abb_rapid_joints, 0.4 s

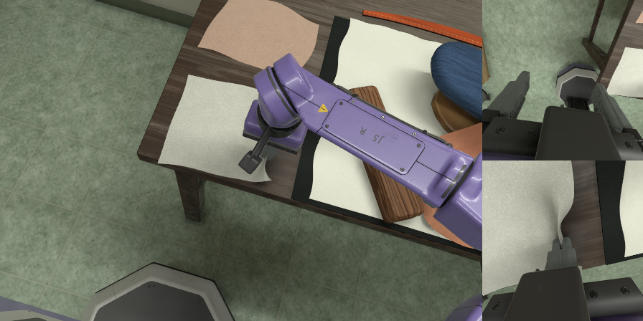R joints 95 38 75 105 61 96 -138, 473 -125 26, 1 -5 -100, -7 -100 5, 2. L joints 152 11 7 81 11 -85 30, 556 275 243, 0 0 -100, 0 -100 0, 94. Torso joints 655. Camera 198 -89 646, 36 1 -93, 27 -96 9
T_ROB_R: MoveAbsJ [95.4,38.1,74.9,105.4,60.6,95.8,-137.8], vmax, fine, tool0;
T_ROB_R: g_MoveTo 2.2;
T_ROB_L: MoveAbsJ [152.0,11.1,6.9,81.4,11.0,-85.4,30.0], vmax, fine, tool0;
T_ROB_L: g_MoveTo 94.0;
Set_torso [655.3];

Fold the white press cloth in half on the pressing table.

T_ROB_R: MoveAbsJ [104.0,23.0,71.5,99.1,60.7,109.3,-139.9], vmax, fine, tool0;
T_ROB_R: g_MoveTo 1.6;
T_ROB_L: MoveAbsJ [152.0,11.2,6.8,81.4,11.0,-85.3,30.0], vmax, fine, tool0;
